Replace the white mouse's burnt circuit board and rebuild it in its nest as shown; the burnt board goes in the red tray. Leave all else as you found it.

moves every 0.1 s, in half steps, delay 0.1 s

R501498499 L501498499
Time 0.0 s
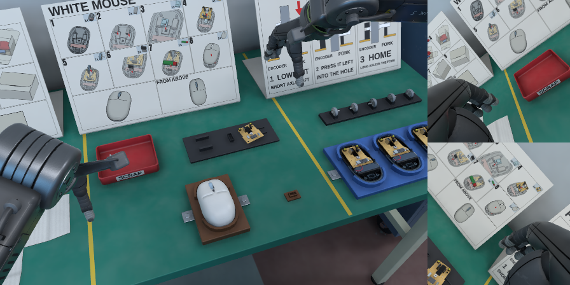C548 R532595383500600500453501588081t513490603i518589604m503589605r489590602l476588586e619560362 L447608323500600500547500412080t513510603i518411604m503410605r489410602l476412586e437584232

E495490
E483466
E469437
E460418
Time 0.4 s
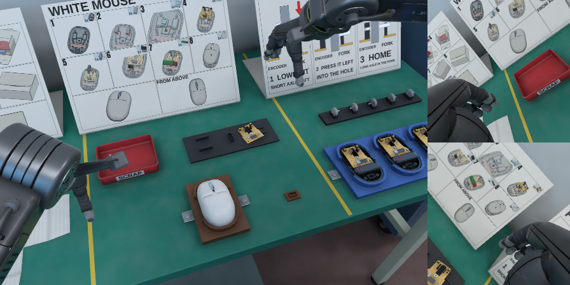C548 R532595383501600499453501588081t513490603i518589604m503589605r489590602l476588586e619560362 L447608323501600500547499412080t513510603i518411604m503410605r489410602l476412586e437584232

E462421
E474446
hold
hold
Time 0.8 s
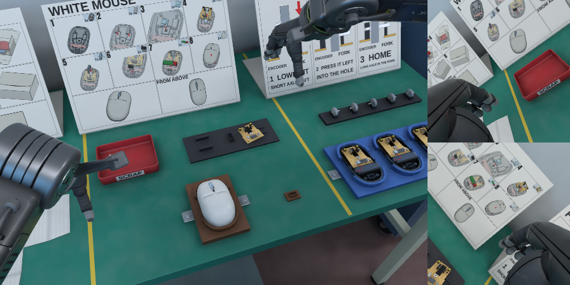C548 R532595383500600499453501588081t513490603i518589604m503589605r489590602l476588586e619560362 L447608323501600500547499412080t513510603i518411604m503410605r489410602l476412586e437584232

hold
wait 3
E500502
E501518
E502545
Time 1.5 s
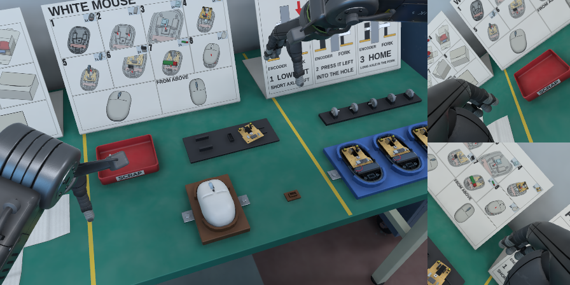C548 R532595383500600499453501588081t513490603i518589604m503589605r489590602l476588586e619560362 L446608323501600500547499412080t513510603i518411604m503410605r489410602l476412586e437584232

E504571
E504580
E504566
hold
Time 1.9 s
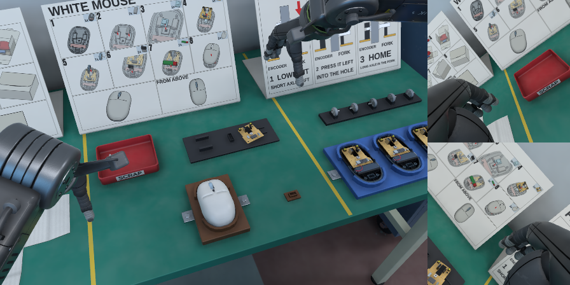C548 R532595383500600499453501588081t513490603i518589604m503589605r489590602l476588586e619560362 L446608323501600500547499412080t513510603i518411604m503410605r489410602l476412586e437584232

hold
hold
hold
hold
hold
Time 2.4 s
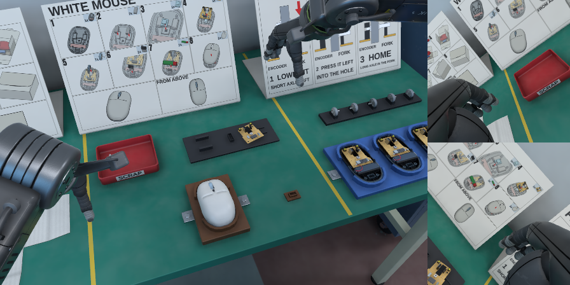C548 R532595383500600499453501588081t513490603i518589604m503589605r489590602l476588586e619560362 L446608323501600500547499412080t513510603i518411604m503410605r489410602l476412586e437584232

hold
L514502505500514500500
L522504510500528500500e498494503
L530508516500538500500
L532508517500542500500
L532508517500542500500
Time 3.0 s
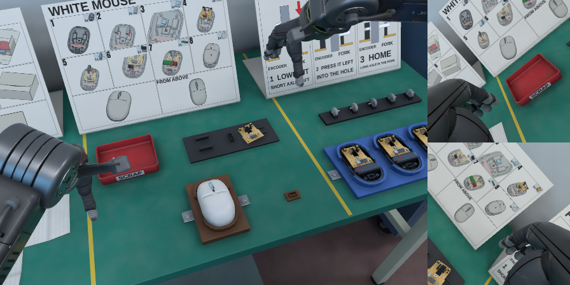C548 R532595383500600500453501588081t513490603i518589604m503589605r489590602l476588586e619560362 L449609324500600499536499407080t513510603i518411604m503410605r489410602l476412586e437584232

L532506517502542501500
L530506516503542499500
L530506516501542498500
L531508514500542500500
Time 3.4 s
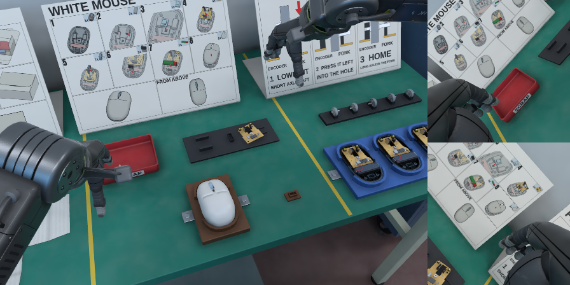C548 R532595383500600499453501588081t513490603i518589604m503589605r489590602l476588586e619560362 L454610328500600500511500401080t513510603i518411604m503410605r489410602l476412586e437584234

L533506516500542500500
R503500499 L533506516500542500500
L532506517500542500500
L532508517500542500500e500502529
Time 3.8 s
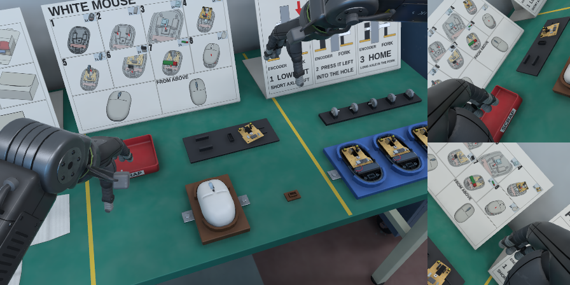C548 R532595383500600500453501588081t513490603i518589604m503589605r489590602l476588586e619560362 L459612331500600499486499401080t513510603i518411604m503410605r489410602l476412586e436586238

L532508517500542500500
L530508516501542498500
L529506518501542498500
L529508518500542500500
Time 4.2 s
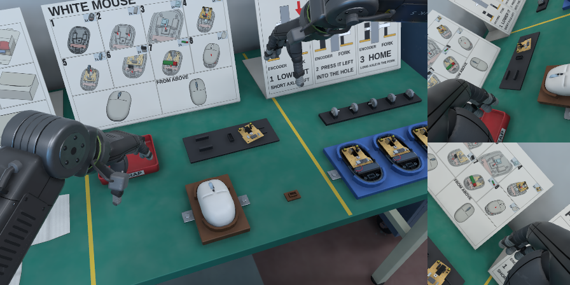C548 R532595383500600500453501588081t513490603i518589604m503589605r489590602l476588586e619560362 L464613334500600499462499408080t513510603i518411604m503410605r489410602l476412586e436586243

L532508517500542500500
L533508516500542500500
L533506516500542500500
L530506516502542501500
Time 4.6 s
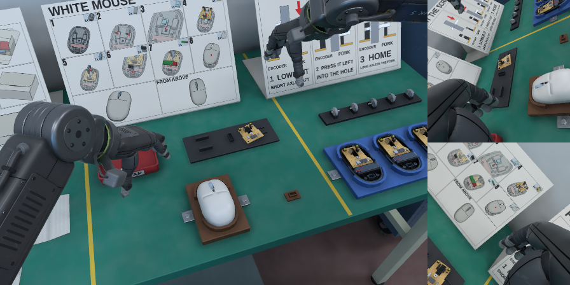C548 R532595383500600500453501588081t513490603i518589604m503589605r489590602l476588586e619560362 L470615337500600499440499420080t513510603i518411604m503410605r489410602l476412586e437588250

L532508517502542501500e510502546
L532508517500542500500e510490546
L532506517500542500500e510480546
L530508516500542500500e511482547
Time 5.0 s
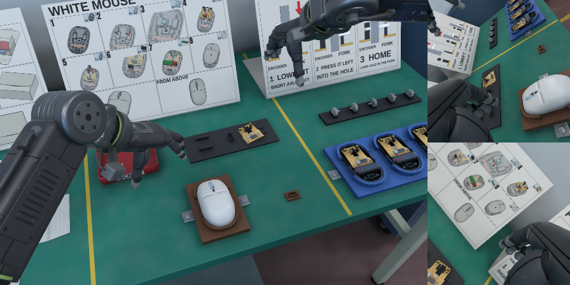C548 R532595383500600500453501588081t513490603i518589604m503589605r489590602l476588586e619560362 L475616340500600500422500438080t513510603i518411604m503410605r489410602l476412586e439589257

L529508518500542500500e515484549
L529508518500542500500e516482550
L527508517500540500500e518482549
L520506509500528500500
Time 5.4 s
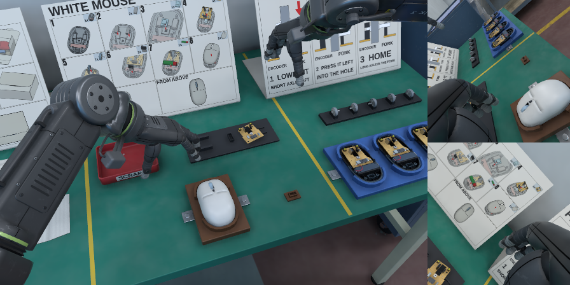C548 R532595383500600500453501588081t513490603i518589604m503589605r489590602l476588586e619560362 L480618343500600499409500459080t513510603i518411604m503410605r489410602l476412586e441585265

hold
hold
hold
hold
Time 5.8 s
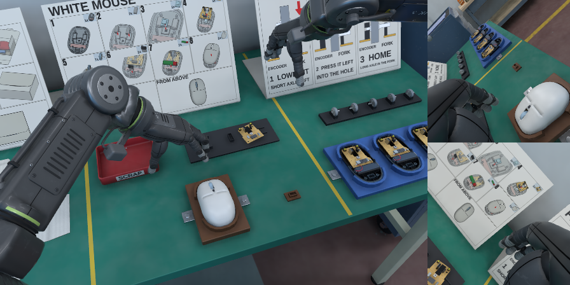C548 R532595383500600499453501588081t513490603i518589604m503589605r489590602l476588586e619560362 L482619345500600499404500471080t513510603i518411604m503410605r489410602l476412586e442584269

hold
hold
L501498498
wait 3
Li501500500r500507501l500501501
Lm501500500r500532497l501517506
Li502500500m502500500r501553476l505544499
